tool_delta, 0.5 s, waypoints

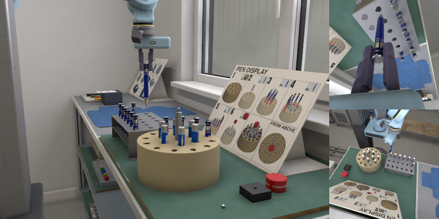R -62 61 937, 0 100 0, -99 0 -11, 14. Camera 350, 0 20 98, 100 0 0

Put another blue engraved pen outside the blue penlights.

R582488503500500429495
